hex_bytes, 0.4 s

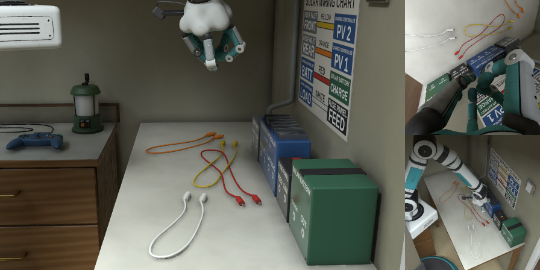R 25 131 983, 18 90 39, 94 -28 22, 4, tips 0 0 146, 26 -8 108, 9 12 121, -9 12 120, -25 -8 109. Base. Camera 456, 0 28 96, 100 0 0

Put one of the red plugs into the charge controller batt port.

7FF7FC7FB800800800ECD8008008008008008008288358877D383F880800800800800800800
